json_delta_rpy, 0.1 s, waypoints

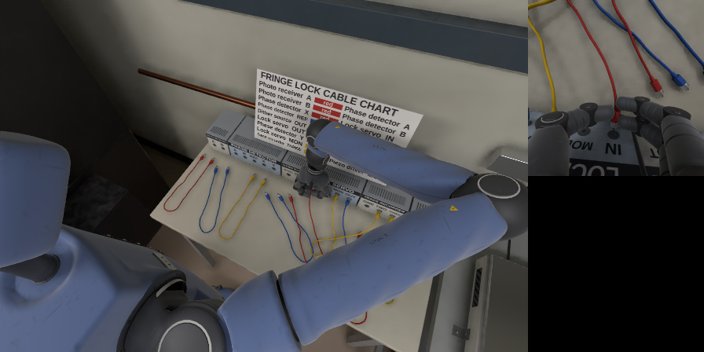R 662 -227 36, 0 0 -100, -8 100 0, 2, tips 0 -14 158, 15 9 161, -15 13 160. Base. Camera 135 -369 1001, 45 31 -84, 47 -88 -7

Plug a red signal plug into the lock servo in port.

{"arm": {"position": {"x": 0.7, "y": 0.4, "z": -0.3}, "rotation": {"roll": -0.1, "pitch": 0.0, "yaw": 0.1}, "grip": 0.00, "thumb": {"thumb_x": 0.0, "thumb_y": 11.2, "thumb_z": -6.3}, "index": {"index_x": 0.0, "index_y": -11.0, "index_z": -6.2}, "middle": {"middle_x": 0.0, "middle_y": -9.0, "middle_z": -4.3}}}
